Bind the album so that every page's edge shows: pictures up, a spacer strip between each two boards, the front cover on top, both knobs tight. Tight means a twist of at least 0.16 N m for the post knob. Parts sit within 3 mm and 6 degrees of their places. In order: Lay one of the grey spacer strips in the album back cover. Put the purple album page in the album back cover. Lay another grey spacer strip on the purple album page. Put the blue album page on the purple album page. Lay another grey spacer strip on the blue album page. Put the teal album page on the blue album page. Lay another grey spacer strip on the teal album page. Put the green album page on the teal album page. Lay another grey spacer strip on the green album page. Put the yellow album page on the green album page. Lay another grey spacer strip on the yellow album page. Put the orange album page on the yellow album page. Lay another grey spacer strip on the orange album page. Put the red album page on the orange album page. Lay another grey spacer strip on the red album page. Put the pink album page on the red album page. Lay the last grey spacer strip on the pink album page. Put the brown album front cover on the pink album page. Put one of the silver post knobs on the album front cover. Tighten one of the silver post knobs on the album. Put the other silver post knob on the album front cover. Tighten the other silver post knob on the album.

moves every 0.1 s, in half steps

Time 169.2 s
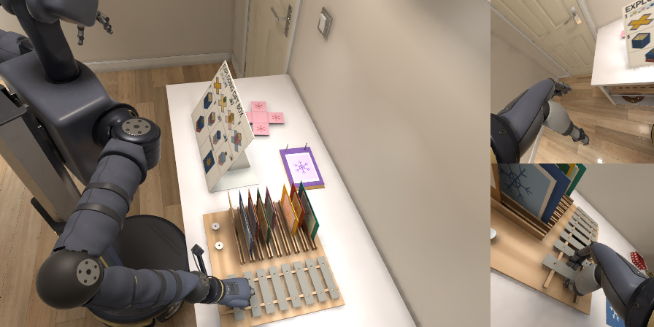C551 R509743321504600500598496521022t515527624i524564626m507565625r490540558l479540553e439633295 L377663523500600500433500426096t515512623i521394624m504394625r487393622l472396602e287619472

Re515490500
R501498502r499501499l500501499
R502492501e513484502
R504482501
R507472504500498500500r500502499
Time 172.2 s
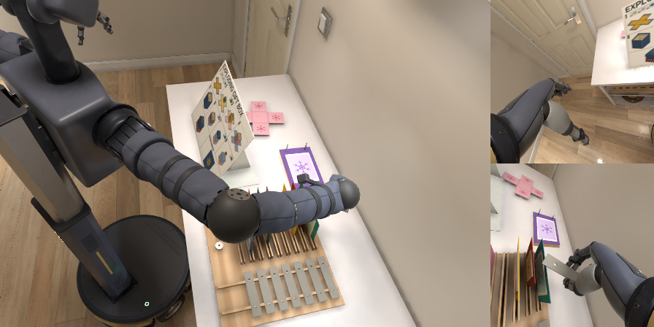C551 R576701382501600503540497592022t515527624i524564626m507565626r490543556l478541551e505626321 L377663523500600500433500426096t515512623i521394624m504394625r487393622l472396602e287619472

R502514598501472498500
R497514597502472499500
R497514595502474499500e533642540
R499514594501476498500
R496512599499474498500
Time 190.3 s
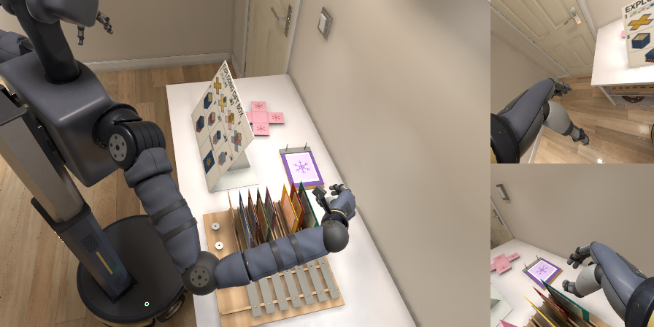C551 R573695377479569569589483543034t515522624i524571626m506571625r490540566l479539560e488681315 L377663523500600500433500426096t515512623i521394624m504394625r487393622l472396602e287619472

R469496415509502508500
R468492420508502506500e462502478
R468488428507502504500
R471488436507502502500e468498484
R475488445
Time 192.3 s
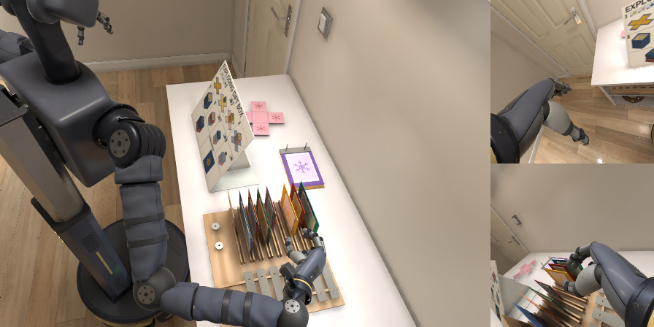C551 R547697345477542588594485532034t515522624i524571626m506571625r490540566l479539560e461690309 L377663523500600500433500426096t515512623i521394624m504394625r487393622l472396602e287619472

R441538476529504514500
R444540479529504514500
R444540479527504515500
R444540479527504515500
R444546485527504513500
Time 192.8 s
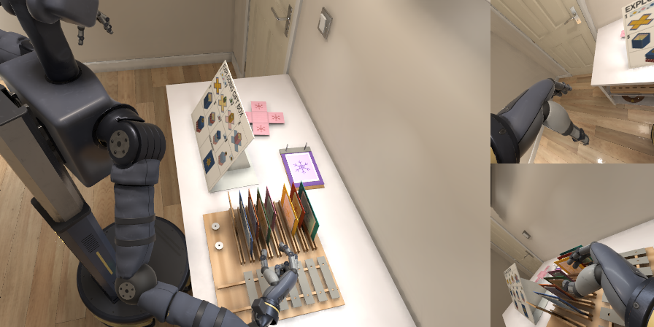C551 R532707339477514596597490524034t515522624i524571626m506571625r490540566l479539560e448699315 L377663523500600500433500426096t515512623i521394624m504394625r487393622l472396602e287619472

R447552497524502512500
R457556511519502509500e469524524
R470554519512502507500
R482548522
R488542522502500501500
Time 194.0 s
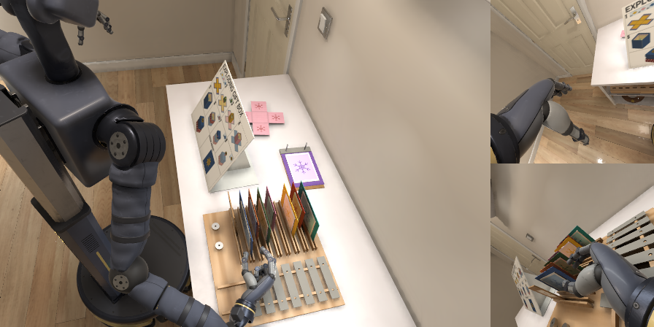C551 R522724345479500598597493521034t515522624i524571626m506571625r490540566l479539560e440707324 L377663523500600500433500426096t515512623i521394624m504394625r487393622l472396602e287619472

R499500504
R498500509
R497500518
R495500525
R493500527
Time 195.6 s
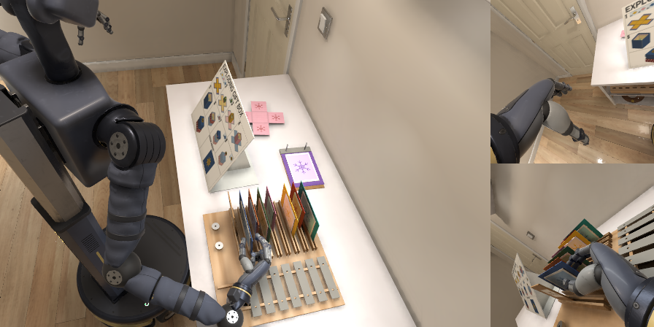C551 R520724356479500598597493521025t515527624i524566626m506567625r490540566l479539560e434710328 L377663523500600500433500426096t515512623i521394624m504394625r487393622l472396602e287619472

Rt500505500i500493500m500495500
Rt500504500i500493500m500495500
Rt500504500i500493499m500495500
Rt500505500i500493499m500495500
Rt500505500i500494500m500495500
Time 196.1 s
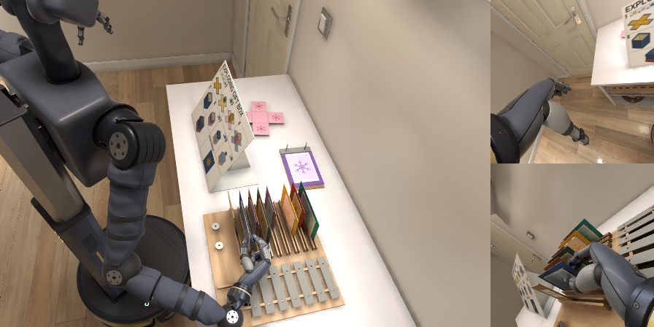C551 R520724356479500598597493521009t515533625i524555625m506559625r490540566l479539560e434710328 L377663523500600500433500426096t515512623i521394624m504394625r487393622l472396602e287619472

Rt500505500i499495500m500495500
Rt500505500i499496500m500495500
Rt500505500m500495500
Rt500502500m500499500
Rt501515495i498492497m500495497r500500499l500500499
Rt503528487i496485493m499489493r500500497l500500497
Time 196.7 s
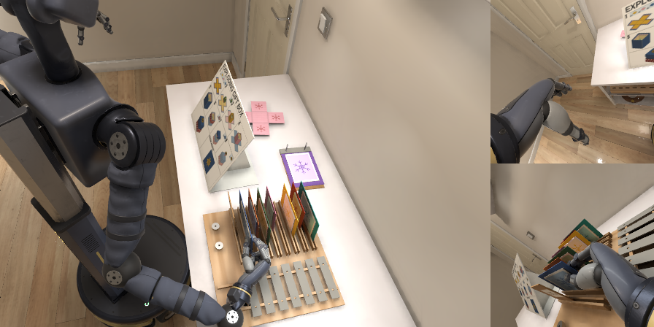C551 R520724356479500598597493521000t515538625i524552626m506553625r490540566l479539559e434710328 L377663523500600500433500426096t515512623i521394624m504394625r487393622l472396602e287619472

Rt505536480i495481490m499484490l501500497
Ri495481490m499485491r500500497
Rt505535481i495479490m499484491r500500497l501501498
Rl500500498
Rr500500497l500500498
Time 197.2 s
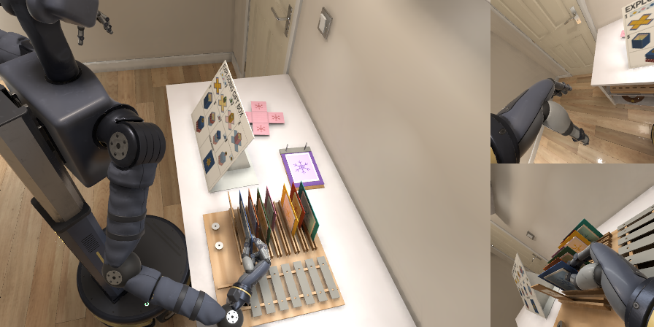C551 R520724356479500598597494521000t515539624i524551626m507552624r490540561l479540555e434710328 L377663523500600500433500426096t515512623i521394624m504394625r487393622l472396602e287619472

Rr500500497l500500498
hold
Rm497486492r500501497l500501498
hold
R500494500
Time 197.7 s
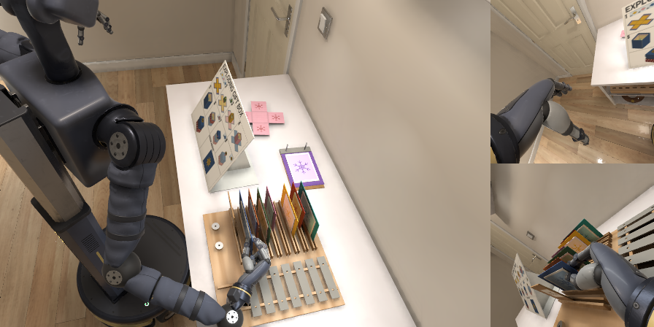C551 R520723356479500598597494521000t516539624i524551626m508552624r490541557l479541552e434710328 L377663523500600500433500426096t515512623i521394624m504394625r487393622l472396602e287619472

R500486500r499501499l500501499
R498478501
R498472501
R498468499r500502499
R499464498
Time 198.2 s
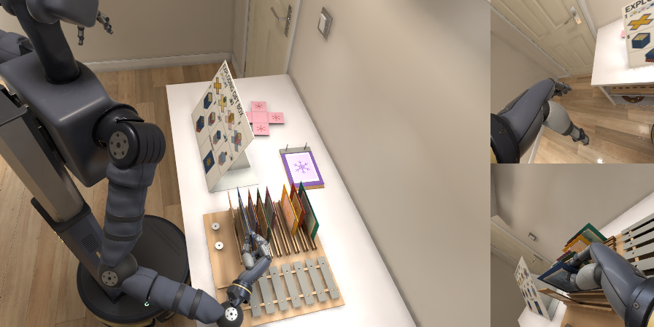C551 R519717356479500598597493521000t515539624i524551626m508552625r490543556l478542551e432708327 L377663523500600500433500426096t515512623i521394624m504394625r487393622l472396602e287619472

R500458500
R498448501e489484483
R498432501
R498422501
R501422502
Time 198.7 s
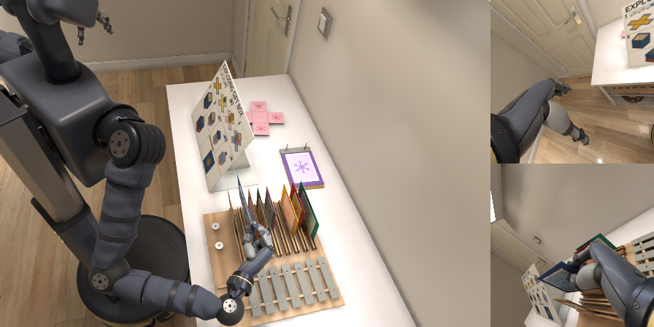C551 R519700356479500598597493521000t515539624i524551626m508552625r490543556l478542551e429704322 L377663523500600500433500426096t515512623i521394624m504394625r487393622l472396602e287619472

R502430501
R502440499 L500500500
R502452499
R500468500
R498482501
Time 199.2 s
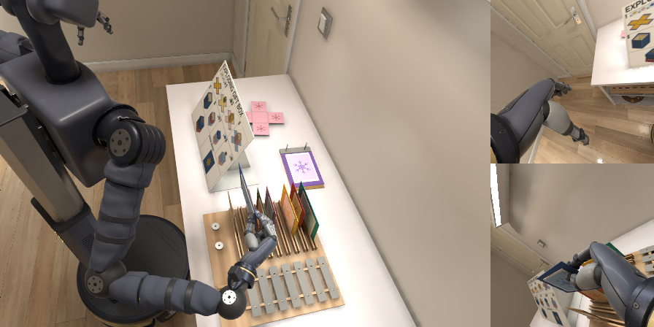C551 R519687356479500598597493521000t515539624i524551626m508552625r490543556l478542551e429700319 L377663523500600500433500426096t515512623i521394624m504394625r487393622l472396602e287619472

R498492501t506536480m497485491
R500498500
hold
hold
Re504506505
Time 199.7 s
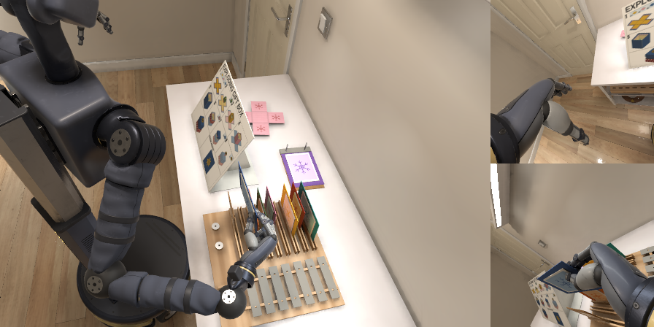C551 R519686356479500598597493521000t515539624i524551626m505552625r490543556l478542551e429700318 L377663523500600500433500426096t515512623i521394624m504394625r487393622l472396602e287619472

Re510528526
Re519546544
Re526550553
Rm500486492e530548554
R500498500e535544554
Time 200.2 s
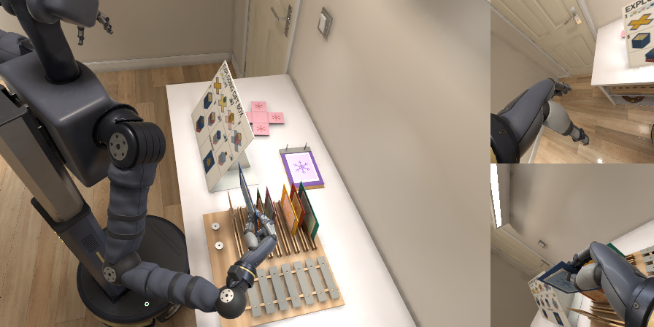C551 R519686356479500598598493521000t515539624i524551626m505552625r490543556l478542551e434710329 L377663523500600500433500426096t515512623i521394624m504394625r487393622l472396602e287619472

R500498500e539542555
Re541534553
R503500503499500502500
R507498504499500504500
R514498506497500509500
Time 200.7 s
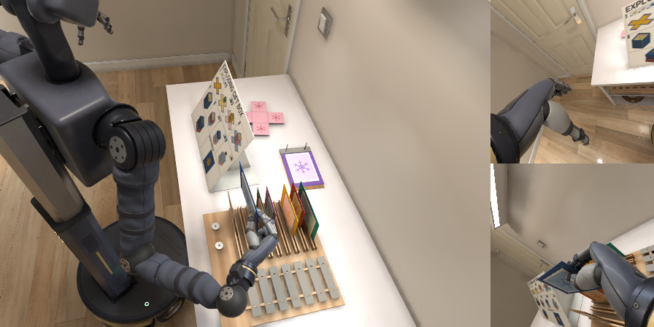C551 R520686357479500598598496521000t515539624i524551626m504552625r490543556l478542551e441717339 L377663523500600500433500426096t515512623i521394624m504394625r487393622l472396602e287619472

R522498510496502514500e512496490
R530496516496502520500t506535481i493479489
R537496520495502525500
R540496522493502525500
R540494522493504525500
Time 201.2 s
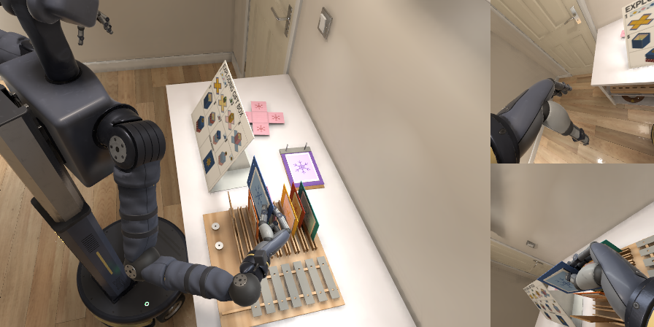C551 R529685361480501598597517519000t515539624i525551626m504552625r490543556l478542551e445715334 L377663523500600500433500426096t515512623i521394624m504394625r487393622l472396602e287619472

R540494522493504527500
R540494522491504528500
R540496524491504528500
R540496524493504525500
R540496522493504525500
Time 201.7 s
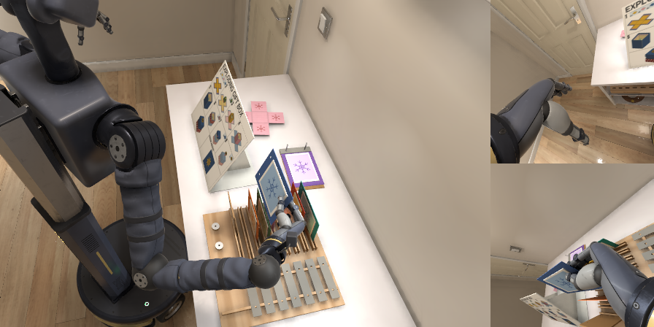C551 R540684368483503598590541514000t515539624i525551626m504552625r490543556l478542551e453709326 L377663523500600500433500426096t515512623i521394624m504394625r487393622l472396602e287619472

R540494522493504527500
R540494522493504527500
R540496522493504525500
R539500526493504525500
R538502530493504527500
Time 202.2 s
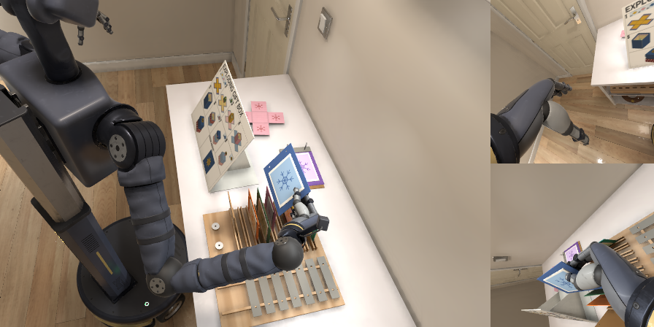C551 R551684374485505599578563509000t515539624i525551626m504552625r490543556l478542551e464701320 L377663523500600500433500426096t515512623i521394624m504394625r487393622l472396602e287619472

R537504535491504528500i493478488e552480499
R539508539491504526500
R537512547493502525500
R536514552493502527500
R535516556493504527500
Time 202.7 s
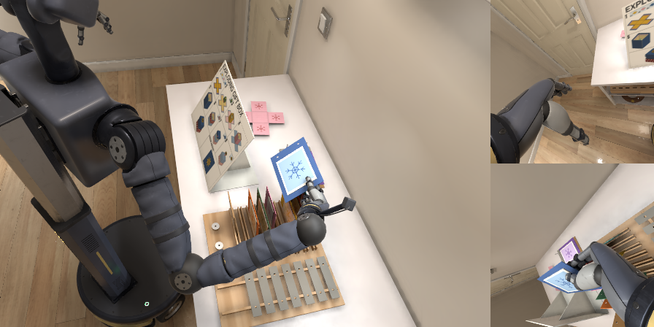C551 R561687386485508599560580502000t514539624i523551626m504552625r490543556l478542551e479695320 L377663523500600500433500426096t515512623i521394624m504394625r487393622l472396602e287619472

R535518556493504525500
R534520559493504525500
R535520561493504527500
R535520561493504527500
R535522561493504525500
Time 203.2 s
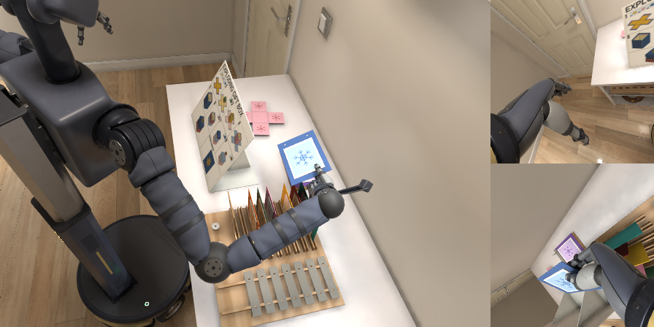C551 R571692402486511598539592496000t514539624i523551626m504552625r490543556l478542551e494686323 L377663523500600500433500426096t515512623i521394624m504394625r487393622l472396602e287619472

R533522561493504525500
R533524563493502525500
R533528563491504526500
R533532561493504525500
R527538555494504523500
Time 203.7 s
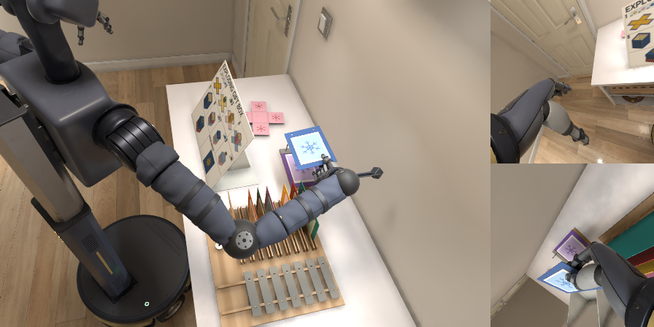C551 R580700418486514598516598489000t514539624i523551626m504552625r490543556l478542551e509678335 L377663523500600500433500426096t515512623i521394624m504394625r487393622l472396602e287619472

R519546551496502520500
R513552544496502516500
R509556539497502511500
R501560533496502507500
R498560530498502507500
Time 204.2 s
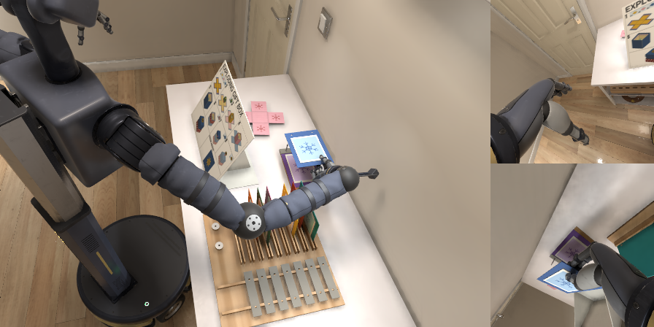C551 R582715429486515598504599485000t514539624i523551625m504552625r490543556l478542551e514683350 L377663523500600500433500426096t515512623i521394624m504394625r487393622l472396602e287619472

R497554524497500505500
R498546521497500505500t506535481i494477487m501487493
R500534515
R498522509
Rm503485492
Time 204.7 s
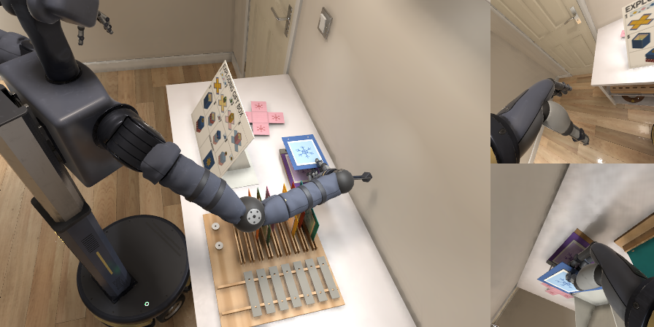C551 R582725433485516598501599484000t514539624i523550625m502552625r490543556l478542551e514687357 L377663523500600500433500426096t515512623i521394624m504394625r487393622l472396602e287619472

R500502500
hold
R500500500501500502500i494478488m499487493
hold
hold
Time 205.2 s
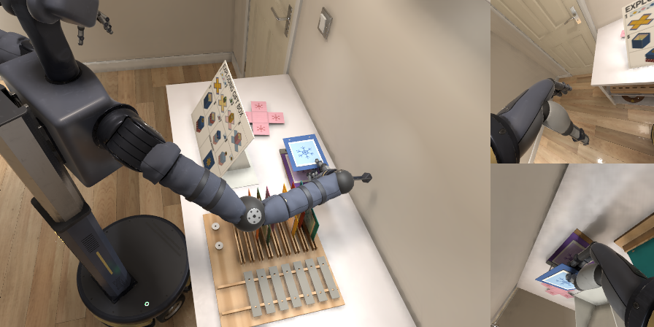C551 R582725433485516598500599484000t513539624i523550625m503553625r490543556l478542551e515687357 L377663523500600500433500426096t515512623i521394624m504394625r487393622l472396602e287619472

R500502500m501485491
R500506500499500502500
R502514499498498507500
R502518499497498511500m499486492
R501520502495498512500
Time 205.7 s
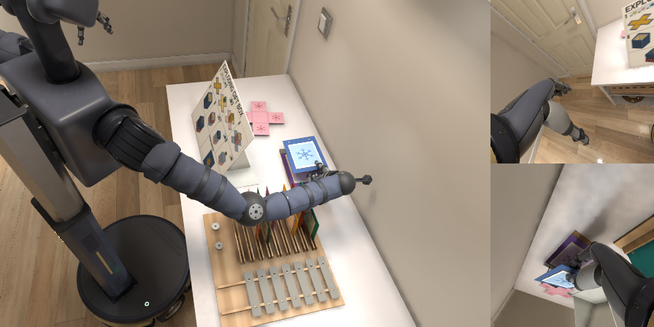C551 R582728433483516597494598482000t514539624i524549625m507553625r490543556l478542551e516687361 L377663523500600500433500426096t515512623i521394624m504394625r487393622l472396602e287619472

R501520502495498510500
R501516502496496507500
R500510500500498506500
hold
hold
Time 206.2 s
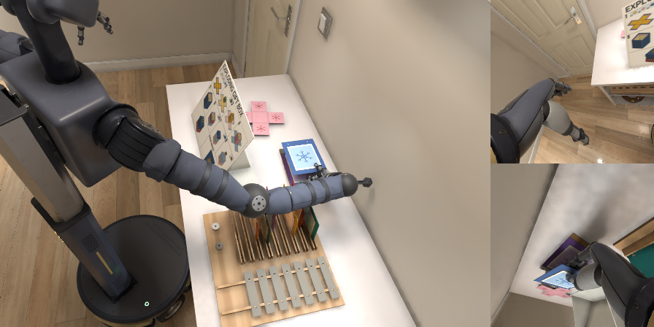C551 R582731433481517597489598481000t514539624i524549625m507553625r490543556l478542551e518685366 L377663523500600500433500426096t515512623i521394624m504394625r487393622l472396602e287619472

hold
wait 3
R498502499500498500500
hold
Rt508535481m498485492
hold
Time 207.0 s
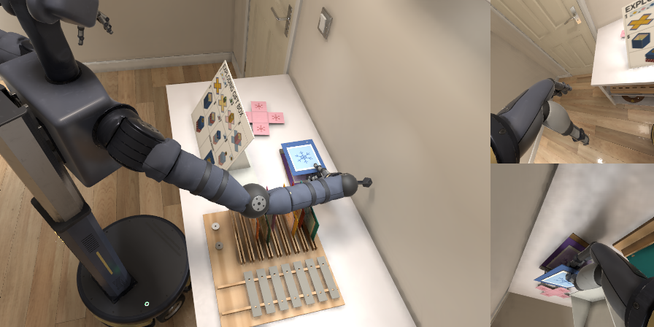C551 R582732433480517596490598481000t514539624i524549625m508553625r490543556l478542551e518685366 L377663523500600500433500426096t515512623i521394624m504394625r487393622l472396602e287619472

hold
hold
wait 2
R500502500
R500504500t509536481
R500506500
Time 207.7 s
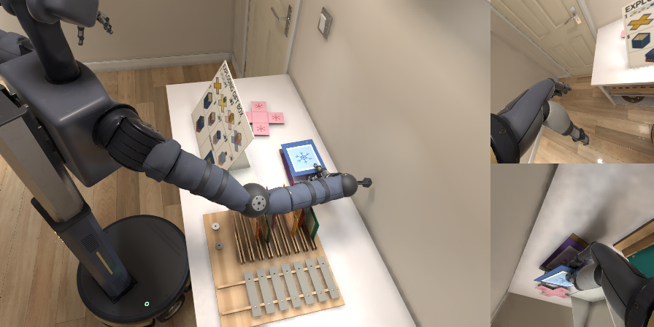C551 R582732433480517596490598481000t514539624i524549625m509553625r490543556l478542551e518685367 L377663523500600500433500426096t515512623i521394624m504394625r487393622l472396602e287619472

R500506500
R500508500
R500508500i494479489m496484491
R500506500
R500504500
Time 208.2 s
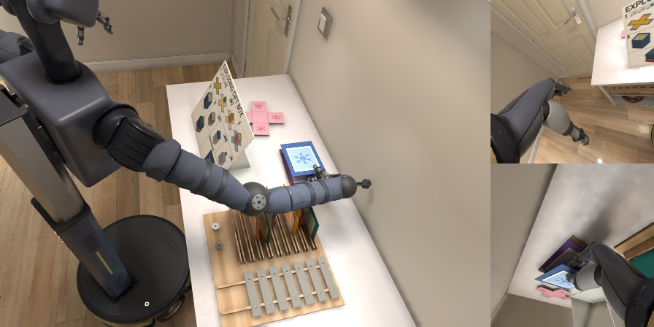C551 R582734433480517596490598481000t514539624i523550625m505553626r490543556l478542551e518685368 L377663523500600500433500426096t515512623i521394624m504394625r487393622l472396602e287619472

R500504500
hold
hold
hold
R500500500498500499500
R500502500494500500500
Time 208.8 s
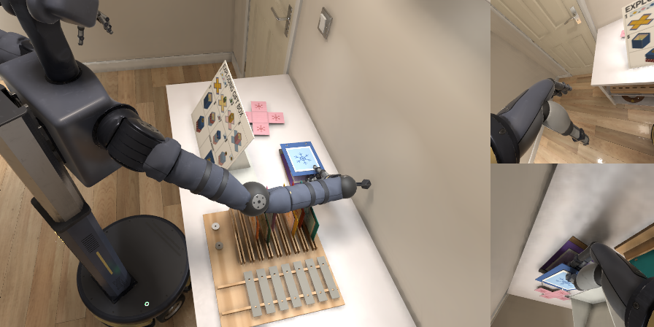C551 R582734433480518596490597480000t514539624i523550625m504553625r490543556l478542551e518685368 L377663523500600500433500426096t515512623i521394624m504394625r487393622l472396602e287619472

R501504502492500500500
R501504502491500498500
R501506502491500498500
R500506500491500498500
R501504502493500498500
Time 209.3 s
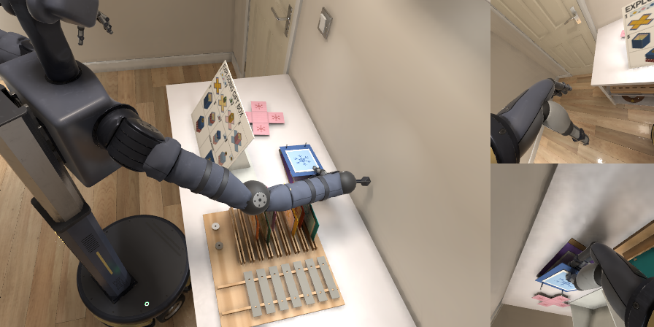C551 R582736434480525595491596472000t514539624i523550625m504553625r490543556l478542551e518685369 L377663523500600500433500426096t515512623i521394624m504394625r487393622l472396602e287619472

R500502500496500499500
hold
R498500501498500501500
hold
hold
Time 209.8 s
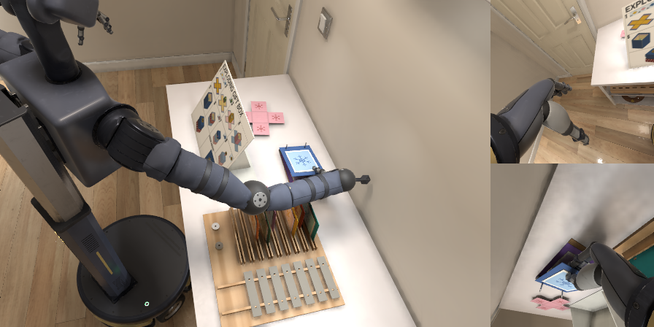C551 R582737434481528594491595470000t514539624i523550625m504553625r490543556l478542551e518685369 L377663523500600500433500426096t515512623i521394624m504394625r487393622l472396602e287619472

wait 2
Rt505519493i497488495m501492496
Rt499500500i500499500m500499500
Rt500499500i500501500m500501500
Rt500498500i501505501m499503500
Rt501498500i500505500m499504500
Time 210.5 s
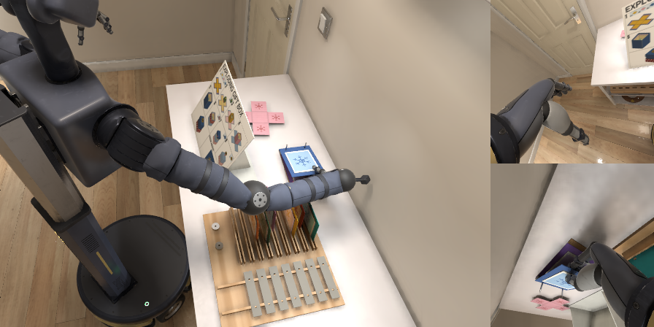C551 R582737434481528594491595470002t513535625i522550626m504555626r490543556l478542551e518685369 L377663523500600500433500426096t515512623i521394624m504394625r487393622l472396602e287619472

Rt501495500i501513501m500507500r500499502l500499501
Rt502495500i501514499m501506500r500496503l500498504
Rt501498499i501509498m502504499r500499505l500499503
Rt501500500i501503499r500499503l501499505
Ri500499500r500501505
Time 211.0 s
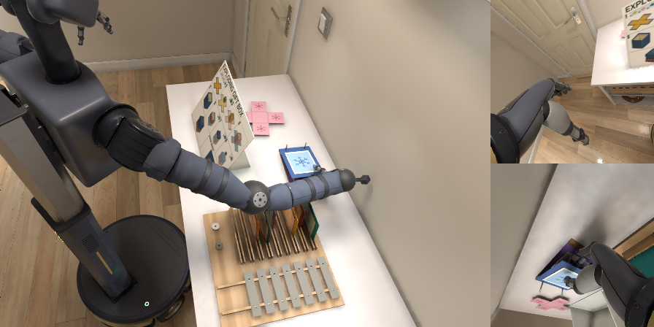C551 R582737434481528594491595470016t515531624i524563625m505562625r490541560l478540555e518685369 L377663523500600500433500426096t515512623i521394624m504394625r487393622l472396602e287619472

Rm501500500l501499504
Ri500499500l500500502
Rr500500502l500500502
R499500498498500499500
R501502498493500498500
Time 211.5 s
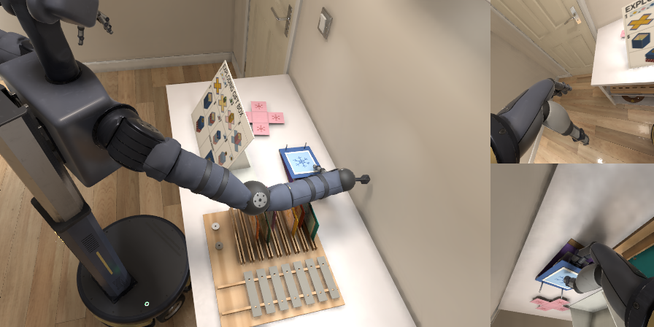C551 R582737433481529594491595468016t515531625i524562625m506562625r490541565l479539560e518685368 L377663523500600500433500426096t515512623i521394624m504394625r487393622l472396602e287619472

R501506498487500498500r500499501
R501506498484500496500
R500504494482500497500
R501502489480500497500
R502502491479500498500
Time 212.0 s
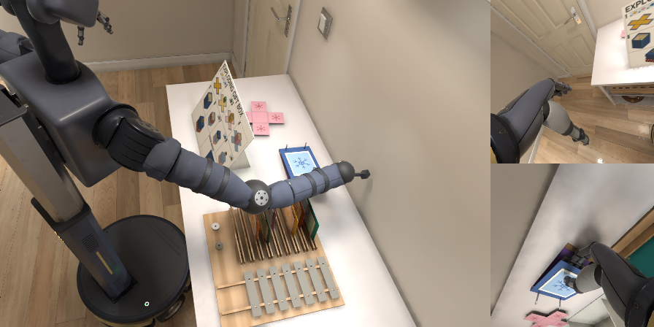C551 R582739431482544588494589454016t515531625i524562625m506562625r490540566l479539560e519683368 L377663523500600500433500426096t515512623i521394624m504394625r487393622l472396602e287619472

R502502491480500497500
R502500491480500496500
R502500485480500496500
R503502480480500497500
R504492478480500497500
